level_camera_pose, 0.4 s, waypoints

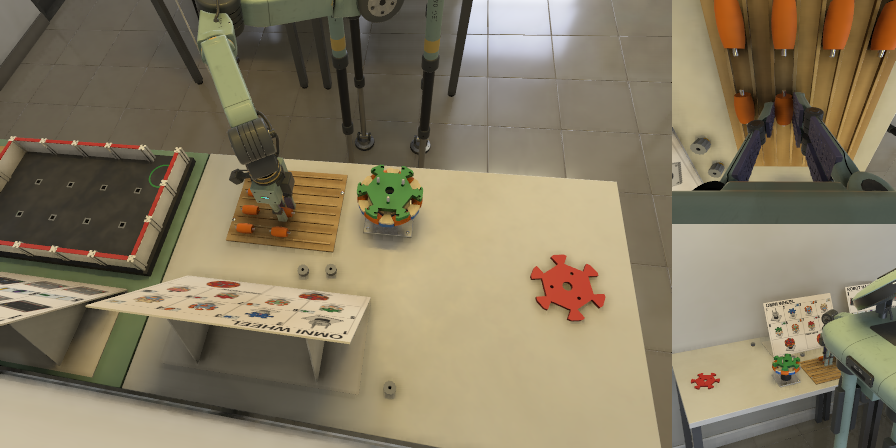R -218 809 483, 0 100 0, 16 0 99, 22. Base. Camera 838, -10 88 47, 99 12 0
R446702371500600500516500599022 B500500500

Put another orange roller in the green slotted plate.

R472683363500600500517500599000
